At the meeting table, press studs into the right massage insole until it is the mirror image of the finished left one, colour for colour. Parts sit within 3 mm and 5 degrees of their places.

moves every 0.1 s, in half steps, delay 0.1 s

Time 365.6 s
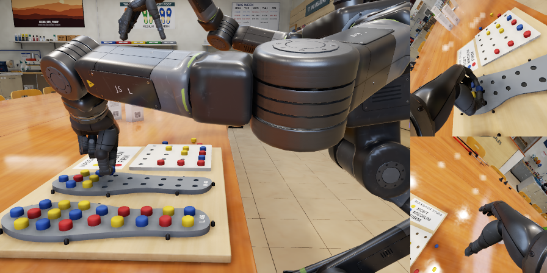C512 R456474476500600500400500508096t515488623i521606624m504606625r487607622l472604602e519466531 L455546384500600500515500401004t518467606i519440608m507455563r490457556l478458550e524502325

L500500500
L500504498
L500506498
L502506500
L502506500
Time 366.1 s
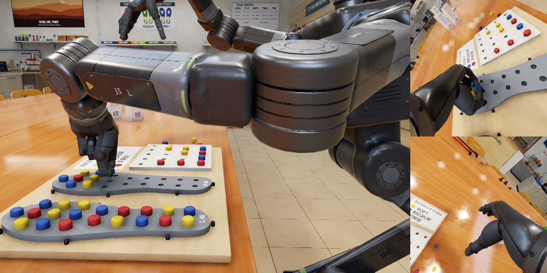C512 R456474476500600500400500508096t515488623i521606624m504606625r487607622l472604602e519466531 L455547384500600500514500401004t518467606i519440608m507455563r490457556l478458550e524503325

hold
L502502502
L502500502
hold
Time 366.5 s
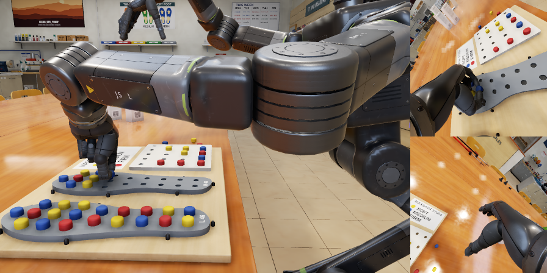C512 R456474476500600500400500508096t515488623i521606624m504606625r487607622l472604602e519466531 L455548384500600500515500401004t518467606i519440608m507455563r490457556l478458550e524503325

hold
hold
L502500502
L502504502
L502506500
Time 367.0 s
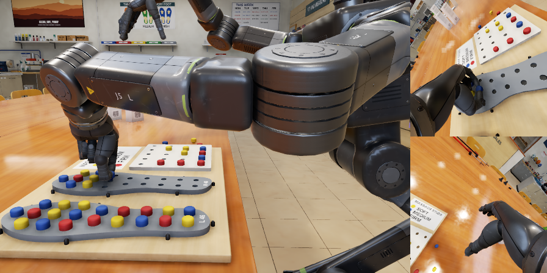C512 R456474476500600500400500508096t515488623i521606624m504606625r487607622l472604602e519466531 L455548384500600500515500401004t518467606i519440608m507455563r490457556l478458550e524503325

L502504500
L504506498
L502508500
L502508500
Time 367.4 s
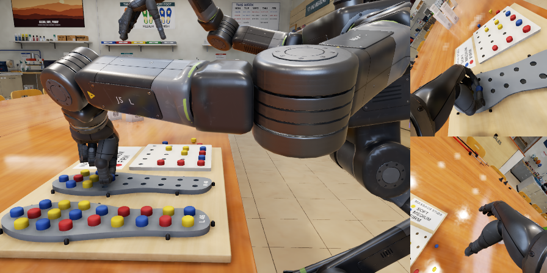C512 R456474476500600500400500508096t515488623i521606624m504606625r487607622l472604602e519466531 L455550383500600500515500401004t518467606i519440607m507455563r490457556l478458550e524504325

L502508502
L502510502
L502512500
L502512500
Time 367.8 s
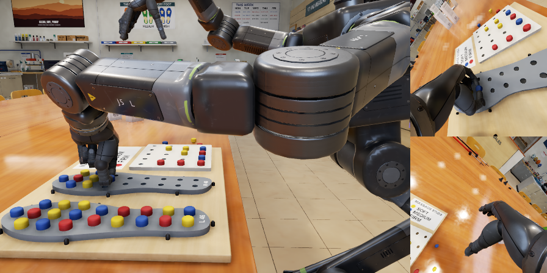C512 R456474476500600500400500508096t515488623i521606624m504606625r487607622l472604602e519466531 L455550384499600500515500401005t518467606i519440607m507455563r490457556l478458550e524504325

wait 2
L504508502t500497499i500504499
L504504500t500500501i500501500
L504500500t500501500i500499500
L504498500t500502500i500498500
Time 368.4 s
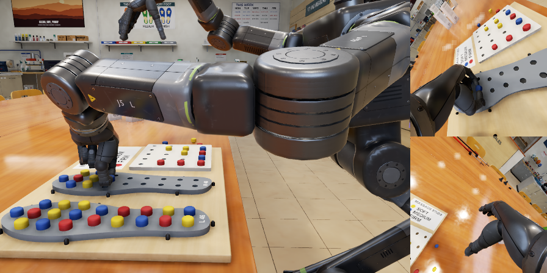C512 R456474476500600500400500508096t515488623i521606624m504606625r487607622l472604602e519466531 L455551383499600500515500401005t518467606i519440607m507455563r490457556l478458550e524505325

L504496502t500503501i500498500
L504494502t500503501i500497500
L504490500t500503500
L502484500m500500501e496488500
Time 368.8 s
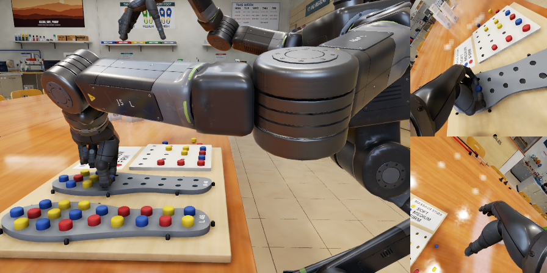C512 R456474476500600500400500508096t515488623i521606624m504606625r487607622l472604602e519466531 L455550384500600500515500401010t518471606i519437606m507455563r490457556l478458550e524505325

L502476502i499499501m500501505r500503503l500501501
L502470504m500502507r500502506l501502505
L506466510i499499501m500502508r500501505l501503505
L508462522m500500506r500500503l501501506
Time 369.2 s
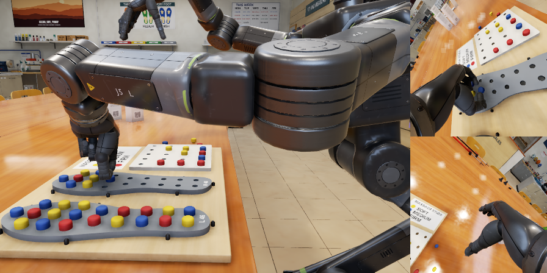C512 R456474476500600500400500508096t515488623i521606624m504606625r487607622l472604602e519466531 L455546384500600500515500401011t518472606i518435607m507457569r490460560l478460554e524502325

L516470546500492500500r500500502
L525482568500484500500m500499502r500500502
L535490588500474500500t500500501r500500502l500500502
L541494598500468500500r500500502e492496506
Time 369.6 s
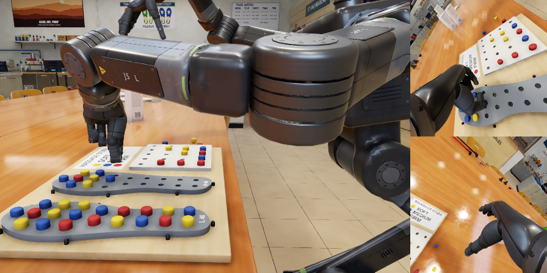C512 R456474476500600500400500508096t515488623i521606624m504606625r487607622l472604602e519466531 L458542393500600500521500402011t518472606i518435608m507456574r490460563l479460558e523501325

L541498602500464500500r500500502
L541498602502462500500r500500502
L541496602502462500500
L541492600502462500500
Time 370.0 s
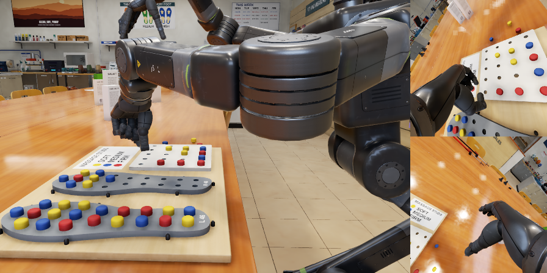C512 R456474476500600500400500508096t515488623i521606624m504606625r487607622l472604602e519466531 L466542412500600500544500410012t518472607i518435608m507456574r490460565l479461559e521501327

L539494594500462500500
L537498588500462500500
L533502576500462500500
L527504562500462500500
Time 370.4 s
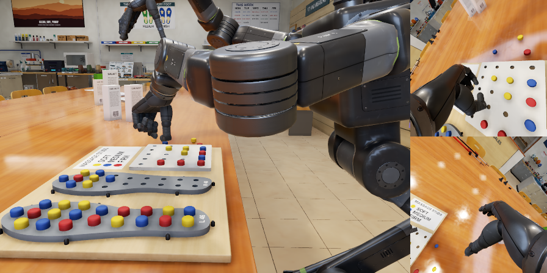C512 R456474476500600500400500508096t515488623i521606624m504606625r487607622l472604602e519466531 L473541430500600499564500424012t518472607i518435608m507456574r490460566l479461559e514502336

L522510546500462500500
L516514534500464500500
L510518518500470500500e490512530
L506518506500476502500
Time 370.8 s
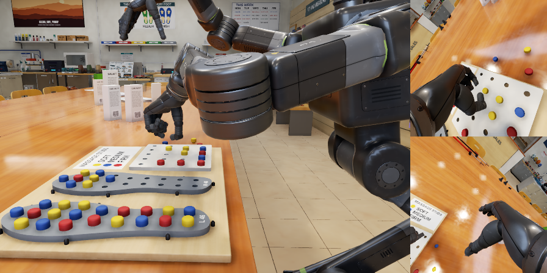C512 R456474476500600500400500508096t515488623i521606624m504606625r487607622l472604602e519466531 L476543439500600500581499441012t518472607i518435608m507456574r490460566l479461559e509505346

L504514500500484502500
L504510498
L502504500
hold
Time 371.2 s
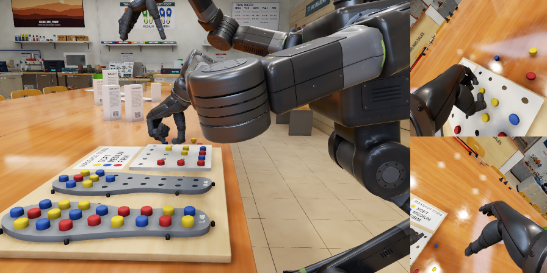C512 R456474476500600500400500508096t515488623i521606624m504606625r487607622l472604602e519466531 L477546439500600500586500449012t518472607i518435608m507456574r490460566l479461559e509507348

hold
L502498498
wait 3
L500498500
hold
